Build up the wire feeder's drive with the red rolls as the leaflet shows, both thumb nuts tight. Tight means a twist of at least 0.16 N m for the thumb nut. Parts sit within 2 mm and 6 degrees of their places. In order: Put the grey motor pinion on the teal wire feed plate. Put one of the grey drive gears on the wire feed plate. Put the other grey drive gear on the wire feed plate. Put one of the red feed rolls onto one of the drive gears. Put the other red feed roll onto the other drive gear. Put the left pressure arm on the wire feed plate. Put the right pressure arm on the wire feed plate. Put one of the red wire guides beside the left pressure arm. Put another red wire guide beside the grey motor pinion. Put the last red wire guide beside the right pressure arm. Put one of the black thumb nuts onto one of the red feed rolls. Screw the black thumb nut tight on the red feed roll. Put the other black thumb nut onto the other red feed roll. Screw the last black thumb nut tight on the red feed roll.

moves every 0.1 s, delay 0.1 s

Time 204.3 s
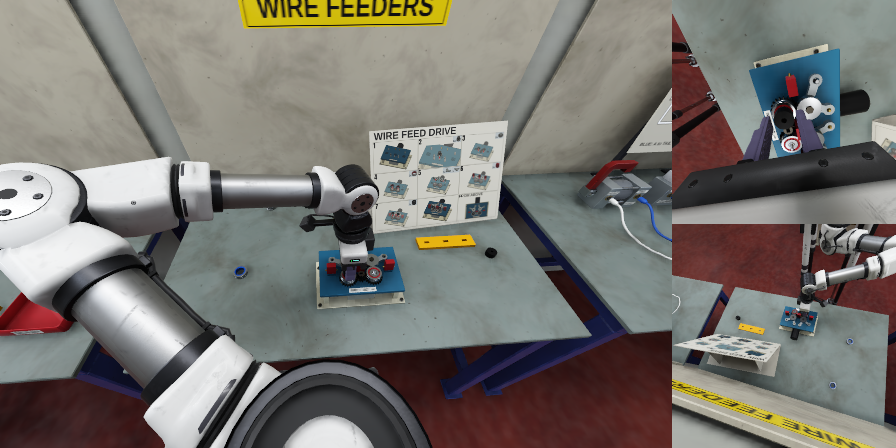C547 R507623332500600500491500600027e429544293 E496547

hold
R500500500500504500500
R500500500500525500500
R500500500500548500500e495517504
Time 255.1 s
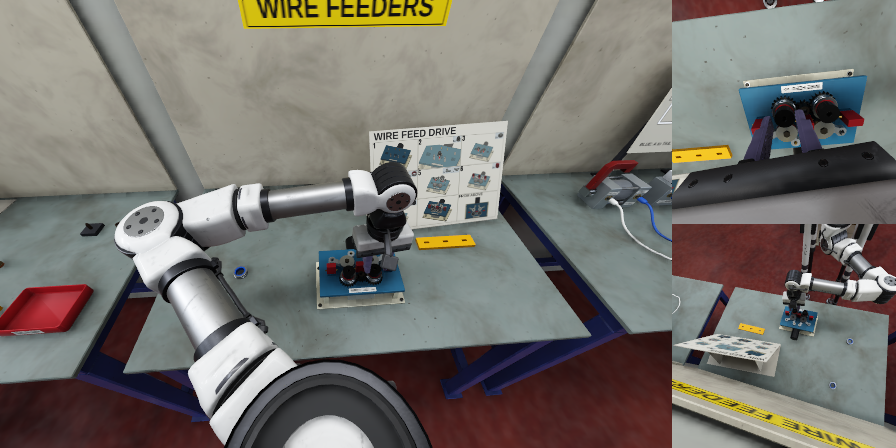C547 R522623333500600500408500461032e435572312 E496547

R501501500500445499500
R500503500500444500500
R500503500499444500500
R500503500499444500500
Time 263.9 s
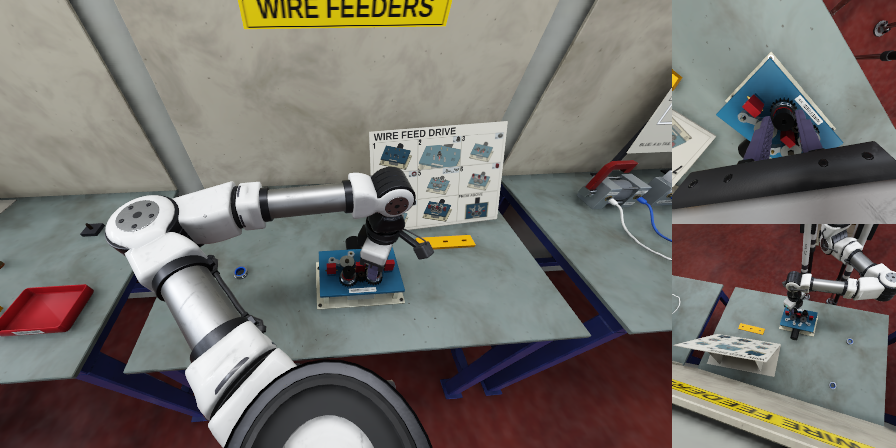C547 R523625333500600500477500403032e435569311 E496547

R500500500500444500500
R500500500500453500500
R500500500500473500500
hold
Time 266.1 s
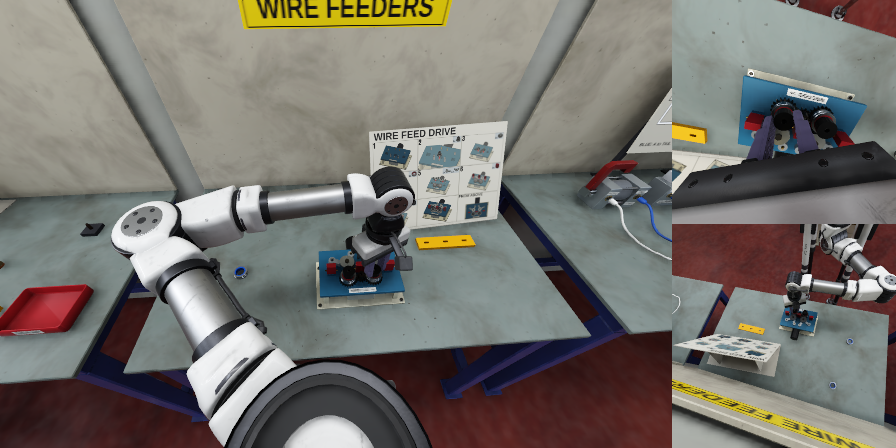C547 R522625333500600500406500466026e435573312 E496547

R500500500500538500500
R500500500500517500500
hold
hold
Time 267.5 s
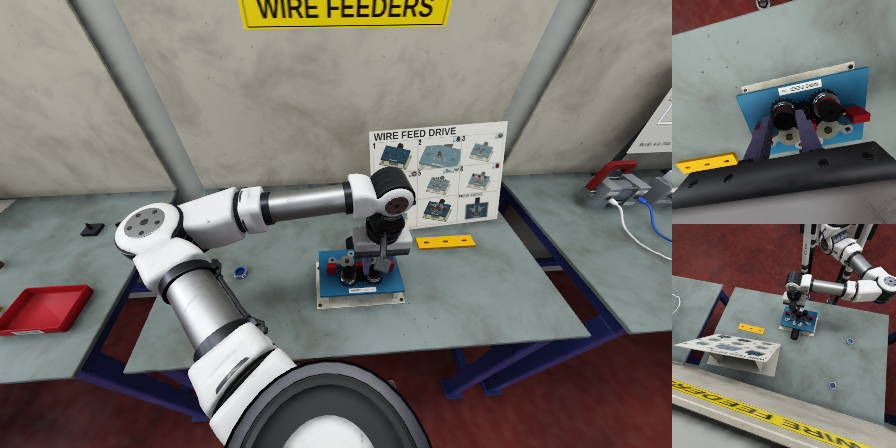C547 R523625333500600500404500474032e435572312 E496547

R500500500500445500500
R500500500500445500500
R500500500500445500500
R500499500500444500500
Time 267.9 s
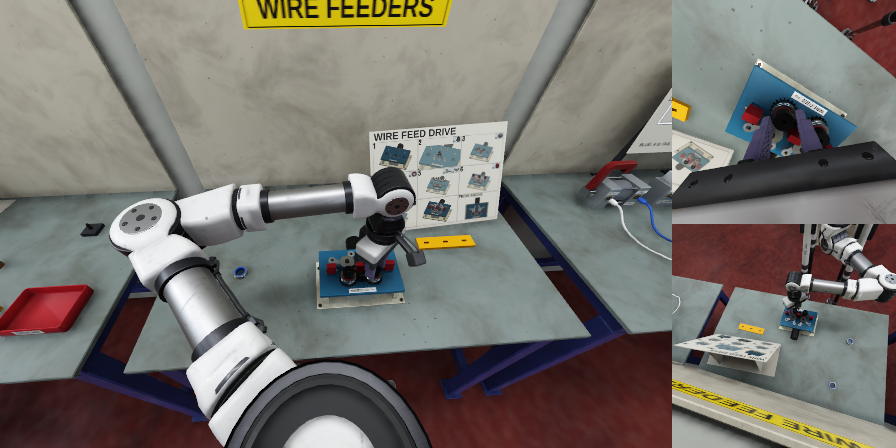C547 R523625333500600500450500414032e435570311 E496547

R499499500500444500500
R500500500500444500500
R500501500500446500500e500494499
R500500500500462500500
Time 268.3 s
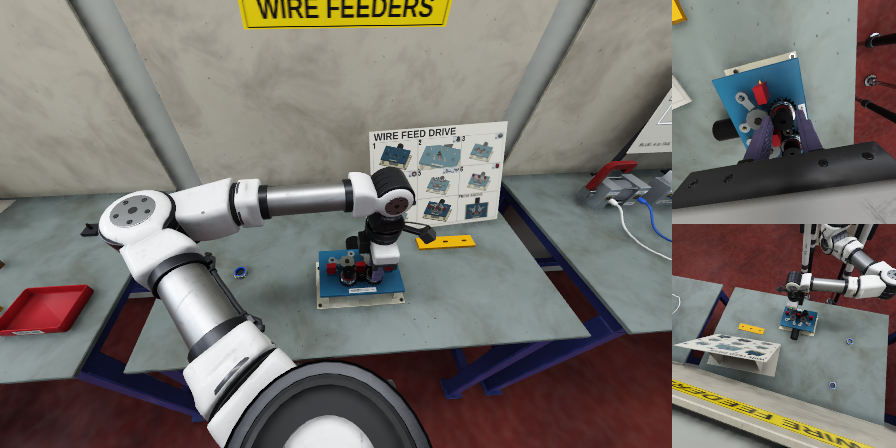C547 R522625333500600500526500403032e435566311 E496547

hold
R500500500500497500500
hold
R500500500500500500485
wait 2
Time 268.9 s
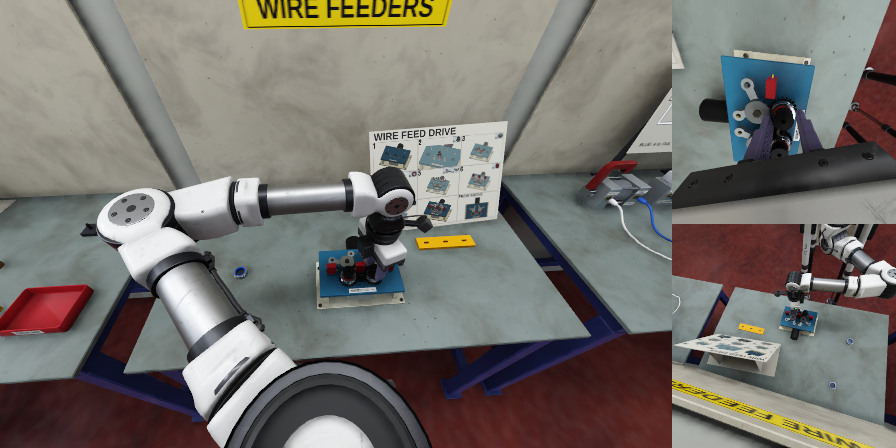C547 R522625333500600500540500408032e435565310 E496547

hold
hold
hold
R501500499500501500500
R501500499500515500500
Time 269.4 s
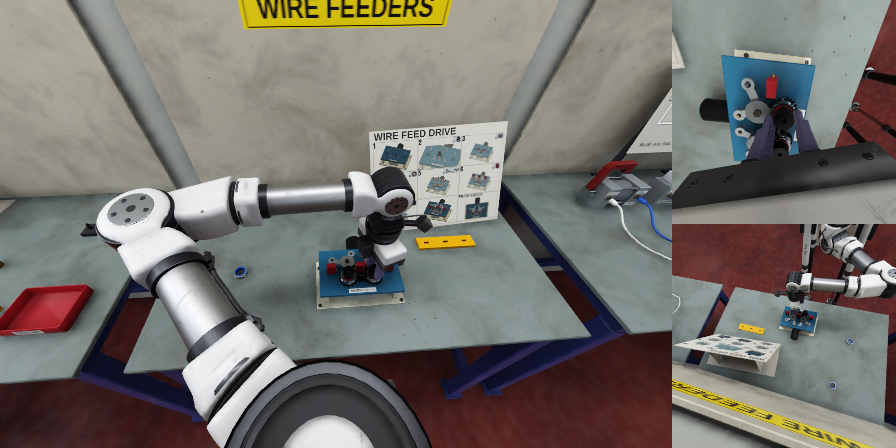C547 R522625333500600500540500408027e435565310 E496547

R501500499500534500500
R501500499500545500500
R501500499500548500500
R501500499500548499500
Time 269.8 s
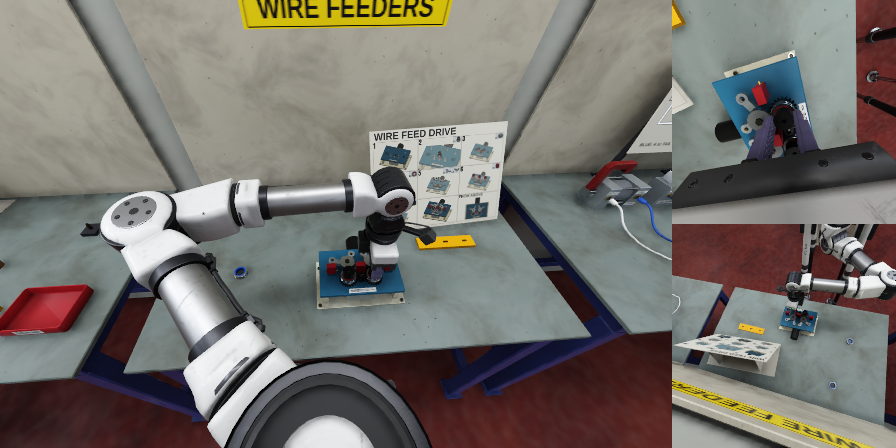C547 R522625333500600500486500401027e435568311 E496547

R501500499500549499500
R501500499500549500500
R501500499500548500500e501511502
R501500499500544500500
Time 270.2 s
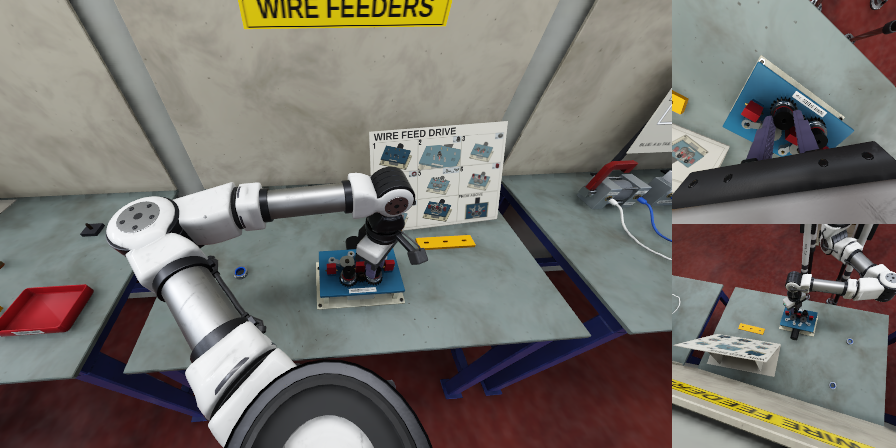C547 R522625333500600501427500431027e435571311 E496547

R501500499499539500500
R501500499499532500500
R501500499500527499500
R500500499500521499500
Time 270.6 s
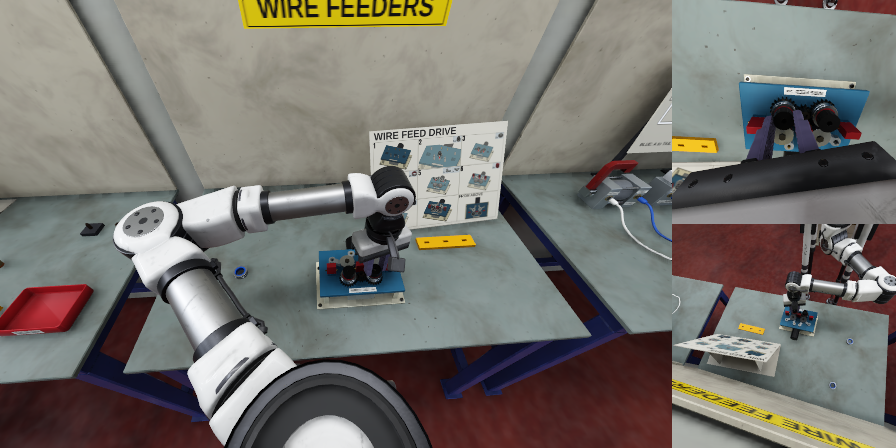C547 R522625333500600501404500471027e435573312 E496547

R500500499500516500500
R500500499500510500500
hold
hold
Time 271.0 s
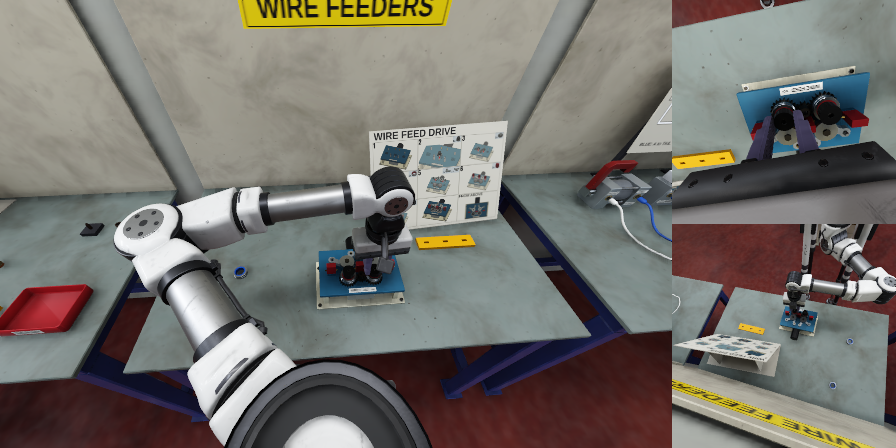C547 R522625333501600501401501485027e435573311 E496547

R500500500500506500500
R500500500500510500500
R500500500500508500500
hold
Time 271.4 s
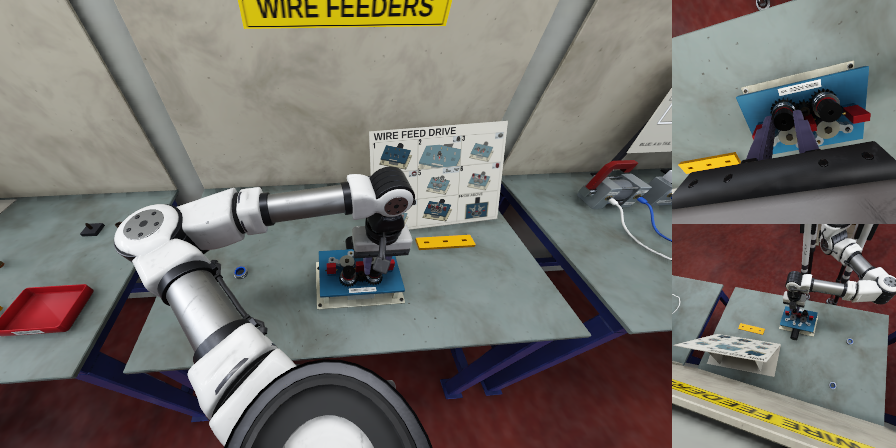C547 R522625333501600500400501494027e435574311 E496547

hold
R500500500500501500510
R500500500500501500505
hold
hold
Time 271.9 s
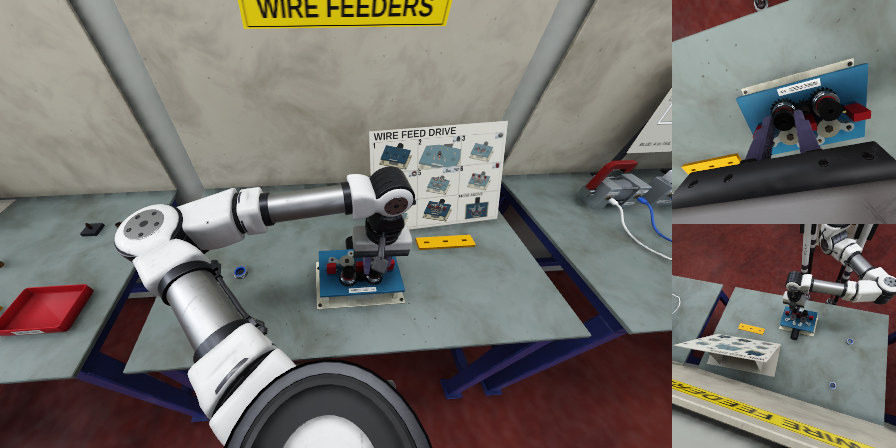C547 R522625333501600500400501495031e435574311 E496547

R500500500500497500500
R500500500500483500500
R500500500500469500500
R500500500500461500500
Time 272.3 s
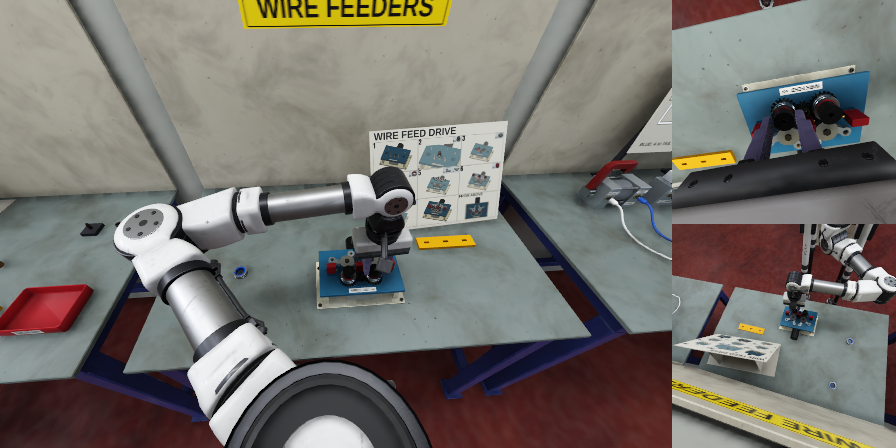C547 R522625333501600501404501473032e435573311 E496547

R500500500499462500500
R500500500499475500500
R500500500500490500500
hold
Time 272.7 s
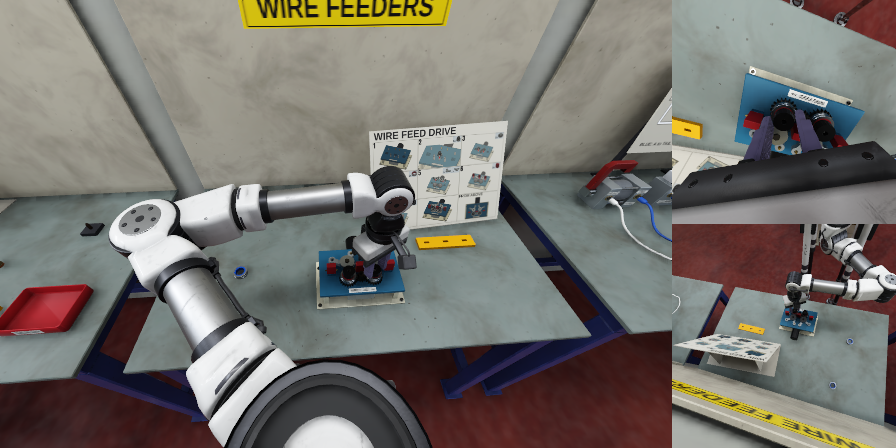C547 R522625333501600500420500441032e435571311 E496547

hold
R500500500500500500485
hold
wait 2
R500500500
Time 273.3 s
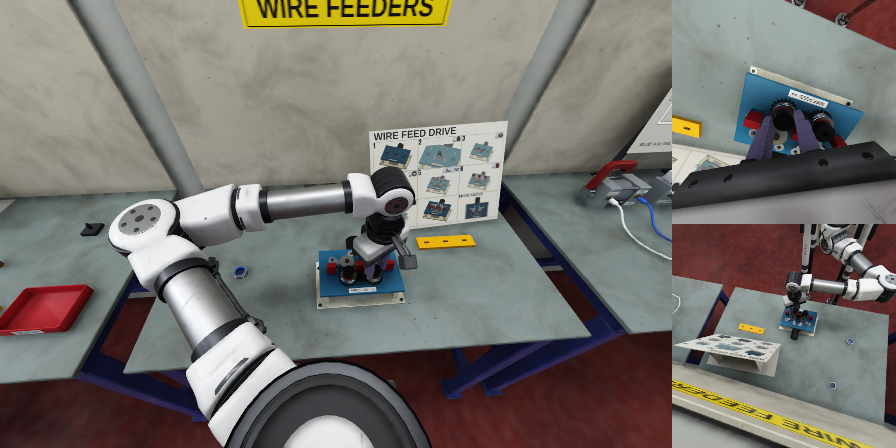C547 R522625333501600500420500440027e435571311 E496547

hold
R500500500500501500500
R500500500500506500500
R500500500500511500500
R500500500500514500500
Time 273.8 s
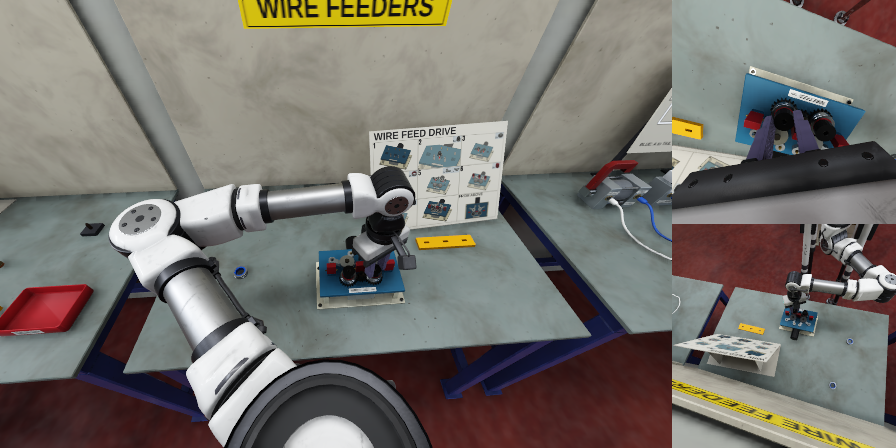C547 R523625333501600500416501446027e435571311 E496547

R500500500500513500500
R500500500500509500500
hold
hold
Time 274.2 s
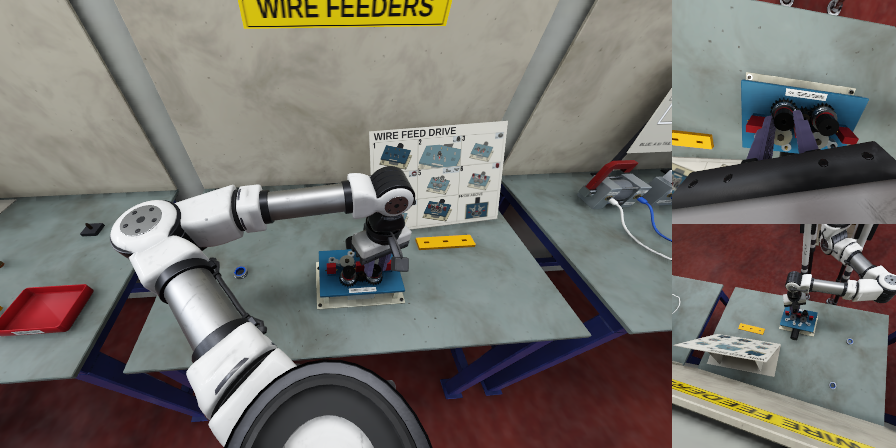C547 R522625333501600500410501457026e435572311 E496547

R500500500500501500510
R500500500500501500506
hold
hold
hold
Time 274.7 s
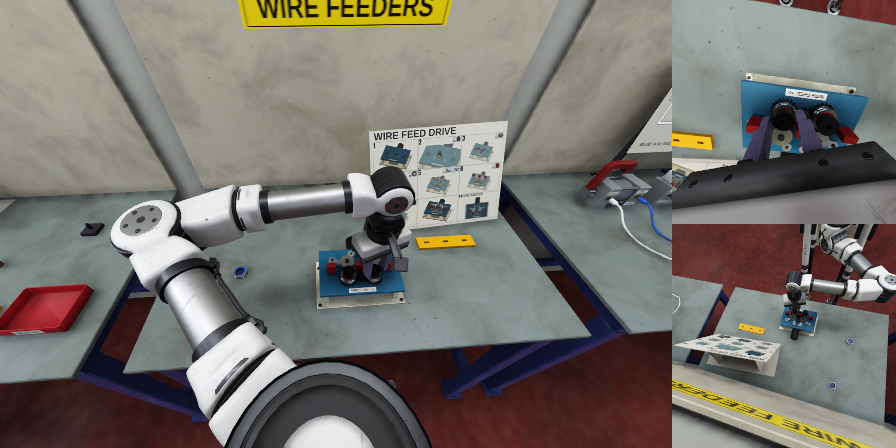C547 R522625333501600500410501457032e435572311 E496547

hold
R500499500e499503500
R500493500e502499501
R500485500e500494500
R500471500e502485500
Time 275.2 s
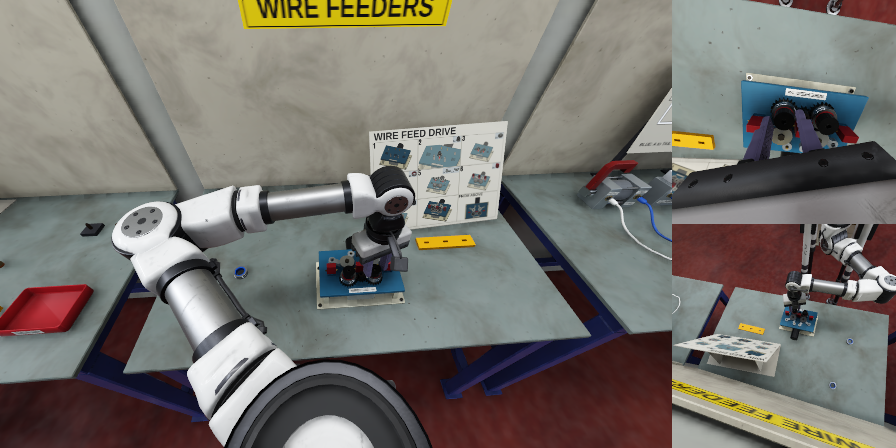C547 R523623333501600500409501458032e435571311 E496547

R500461500e503481500
R500459500500500501500
R500465500
R500475501e502481498
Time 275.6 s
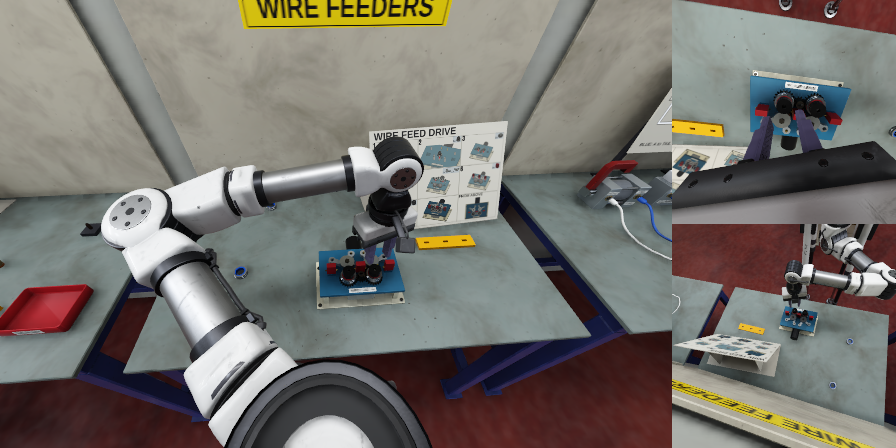C547 R522608333500600500409500458032e437563311 E496547

R500485500e501484497
R500493500e501490498
Re500496499
hold
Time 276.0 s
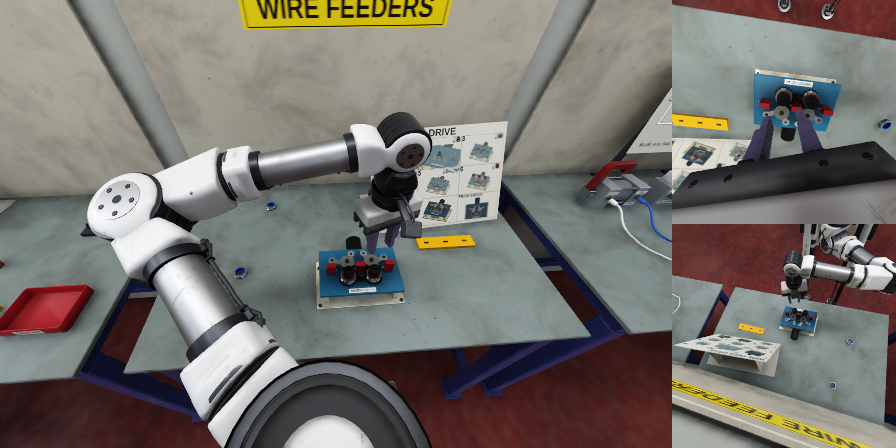C547 R522602333500600500409500458032e437559311 E496547

hold
hold
hold
hold
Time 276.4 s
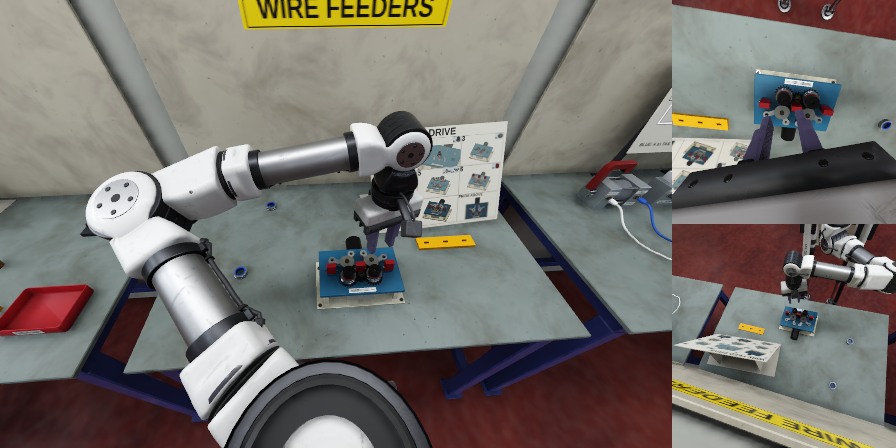C547 R523602333500600500409500458032e437558311 E496547

hold
hold
hold
hold
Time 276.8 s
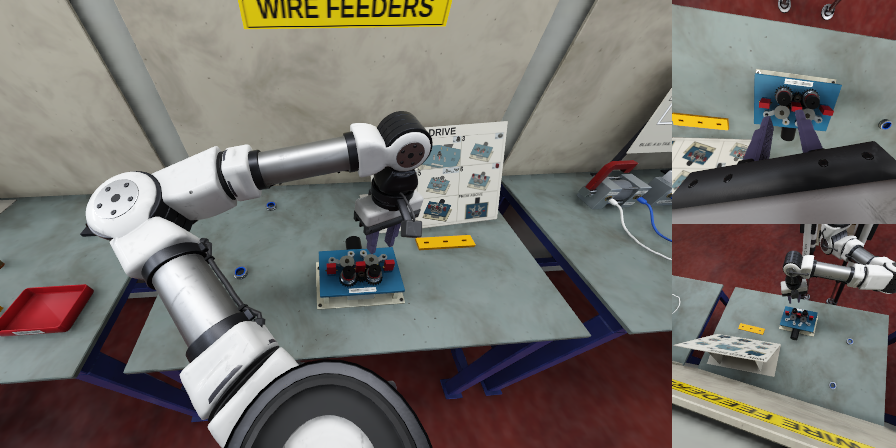C547 R523602333500600500409500458032e437559311 E496547

done
